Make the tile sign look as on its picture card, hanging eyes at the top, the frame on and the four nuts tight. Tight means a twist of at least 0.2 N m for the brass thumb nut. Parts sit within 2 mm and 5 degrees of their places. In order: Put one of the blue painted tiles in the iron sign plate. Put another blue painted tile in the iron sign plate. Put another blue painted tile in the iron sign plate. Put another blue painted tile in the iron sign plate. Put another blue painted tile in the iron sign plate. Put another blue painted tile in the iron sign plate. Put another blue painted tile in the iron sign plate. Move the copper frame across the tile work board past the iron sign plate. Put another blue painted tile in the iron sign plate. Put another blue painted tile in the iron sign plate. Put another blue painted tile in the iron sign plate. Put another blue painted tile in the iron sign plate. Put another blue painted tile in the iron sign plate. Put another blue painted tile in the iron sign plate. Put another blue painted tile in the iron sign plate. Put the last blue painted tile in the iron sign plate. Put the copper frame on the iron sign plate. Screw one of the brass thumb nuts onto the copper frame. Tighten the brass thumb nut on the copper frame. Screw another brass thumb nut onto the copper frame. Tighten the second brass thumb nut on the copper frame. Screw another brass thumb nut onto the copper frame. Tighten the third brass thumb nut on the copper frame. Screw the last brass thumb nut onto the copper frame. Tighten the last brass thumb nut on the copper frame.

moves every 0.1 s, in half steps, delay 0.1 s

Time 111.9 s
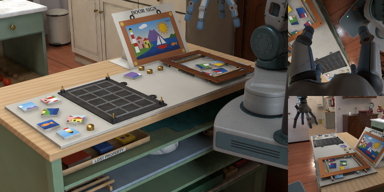C522 R554594657500600500448500415160t500407658i593500658m500593658r407500658e607538614

hold
R500494500e500494500
R500480500e500480500
R500466500e500466500
R500458500e500458500
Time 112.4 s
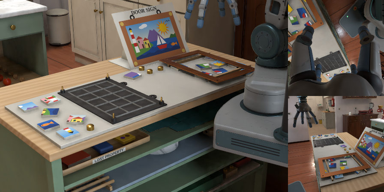C522 R554591657500600500448500415160t500407658i593500658m500593658r407500658e607536614

R500464500e500464500
R500478500e500478500
hold
hold
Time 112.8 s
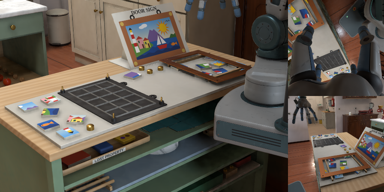C522 R554585657500600500448500415160t500407658i593500658m500593658r407500658e607529614

hold
R494502498
R477508493497504501500
R449520483495512502500
R419532471492518503500
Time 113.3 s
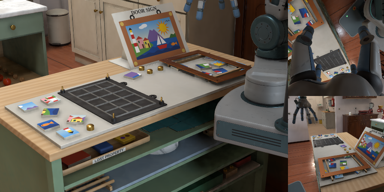C522 R553586657500600500447499415160t500407658i593500658m500593658r407500658e606529614

R393544456490524502500
R374554437488530502500
R364564420489536500500
R363572402491540496500
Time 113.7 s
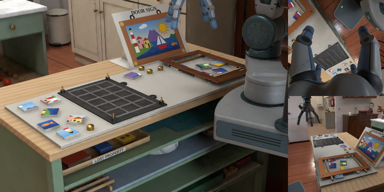C522 R532595648498600493433493426160t500407658i593500658m500593658r407500658e595529620

R371578388496542494500
R385582379500542494500
R406580377504540495500
R425576383508536497500
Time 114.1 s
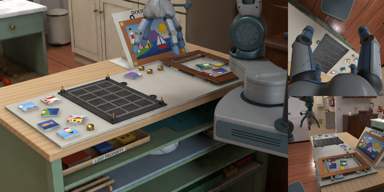C522 R505611626500599490414495449160t500407658i593500658m500593658r407500658e574529623

R443568396512530498500e420502458
R461558412511526500500e434502455
R473544430510520502500
R483530452507514503500
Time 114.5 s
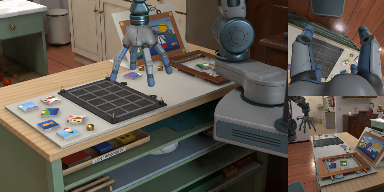C522 R492626604502600496405501470160t500407658i593500658m500593658r407500658e556529615

R491516475
R498506490501502503500
hold
hold
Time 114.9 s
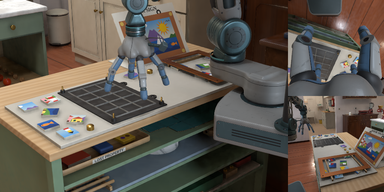C522 R490630598500600500403500477160t500407658i593500658m500593658r407500658e551530612

hold
Ri501500500
Ri506500497r494500497
Ri515500492r483500491
Ri520500488r481500490
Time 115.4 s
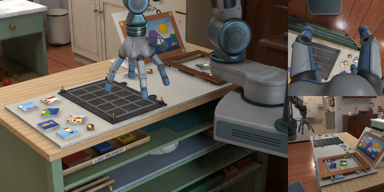C522 R490630598500600500403500477160t500407658i596500656m500593658r404500656e552530612

Ri525500483r479500487
Rr483500488
Rr488500490
hold
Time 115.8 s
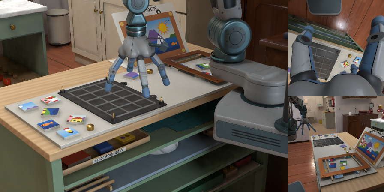C522 R490630598500600500403500477160t500407658i621500640m500593658r381500642e552530612

hold
B500500502
B500500511
B500500527
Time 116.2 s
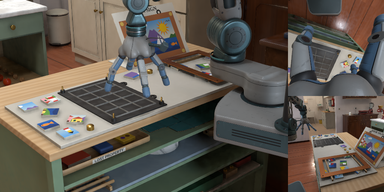C522 R490630598500600500403500476160t500407658i623500638m500593658r376500639e552530612

R499500497 B500500545
B500500557
R499500497 B500500564
B500500564
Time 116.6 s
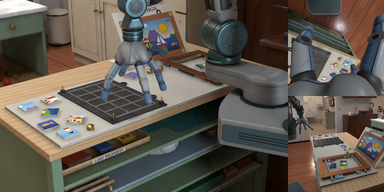C522 R488630581500600500407500463160t500407658i623500638m500593658r376500638e547530606

B500500559
B500500548
B500500533
B500500515
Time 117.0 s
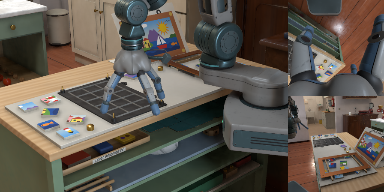C522 R488630562500600500415500448160t500407658i623500638m500593658r376500638e543530596

R501500503 B507500502
B520500498
B530500499
B530500499
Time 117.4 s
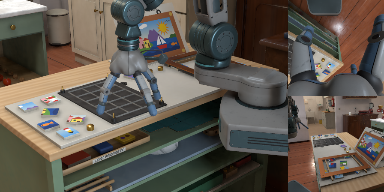C522 R483630562500600500415500447160t500407658i623500638m500593658r376500638e538530595

R500498500 B518500499
B506500496
B502500486
B505500472
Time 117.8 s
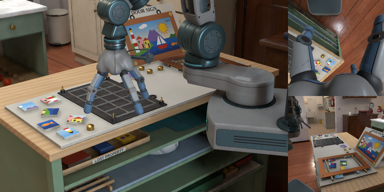C522 R476630565500600500415500447160t500407658i623500638m500593658r376500638e530530597

R497502503 B508500459
B510499449
R501500503 B511499440
B512499433
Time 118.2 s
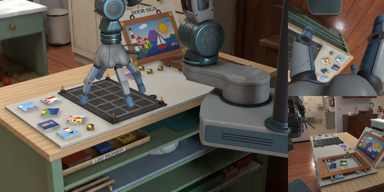C522 R472630581500600500409500459160t500407658i623500638m500593658r376500638e530530605

B513499429
B515499426
B515499425
B514499426
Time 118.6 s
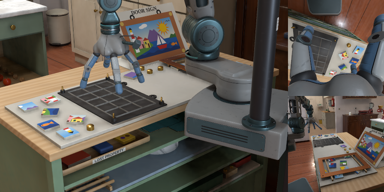C522 R470630609500600500402500480160t500407658i623500638m500593658r376500638e532530619

B513499430
B512499437
B511499446
B509499456
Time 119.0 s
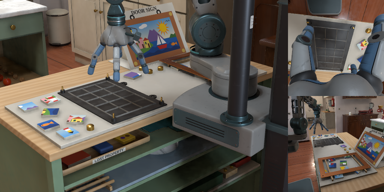C522 R474630634500600500400500501160t500407658i623500638m500593658r376500638e537530632

B506499467
B504500479
hold
R499500497
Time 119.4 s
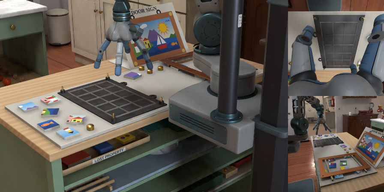C522 R477630645500600500400500510160t500407658i623500638m500593658r376500638e540530638

hold
hold
hold
R493504497500494500500t500506500m500494500
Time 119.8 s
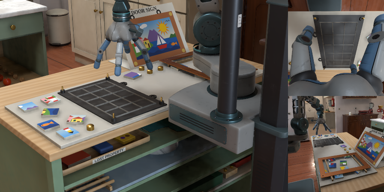C522 R477630644500600500400500509160t500407658i623500638m500593658r376500638e540530638

R481508494500484500500t500512500m500488500
R462516488500470500500t500512500
R443524481500458500500t500511500m500489500
R422534474500442500500t500511500m500489500
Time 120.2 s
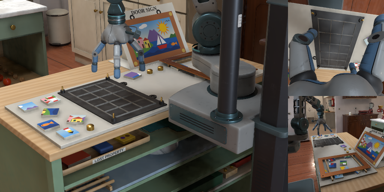C522 R471632643500600500400500494144t500419658i623500638m500582658r376500638e535530638

R405540467500428500500t500511500m500489500
R393546465499418502500t500511500m500489500
R388548462501414503500t500511500m500490500
R384548461501412503500t500511500m500489500
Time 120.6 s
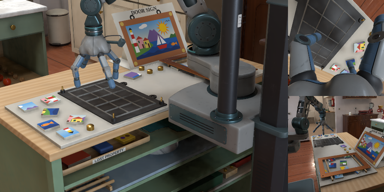C522 R451641636501600499417500444118t500432658i623500638m500570658r376500638e515536635

R385546459501412503500t500511500m500489500
R389540460501414503500t500511500m500489500
R396530464501420503500t500512500m500489500
R411524470499434502500t500512500m500488500
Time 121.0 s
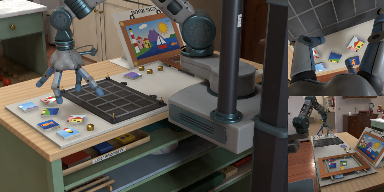C522 R428650628501600500466500406092t500446658i623500638m500557658r376500638e493548630

R430522475499448502500t500506500m500488500
R452524485501464503500t500504499m500494499
R472524490500478504500t500502499m500498499
R487516495t500506499i499500501m500494499r501500501
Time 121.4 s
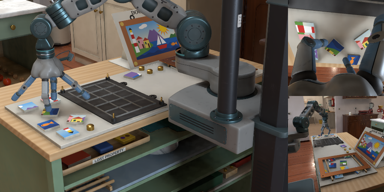C522 R415655623501600500500500400071t500455657i623500638m500546658r376500638e480558626

Rt500499500i501500500m500499500r500500499
R500498500500500500500t500503500i499500501m500494499r501500500
Rt500498500i501500499m500500501r499500499
hold
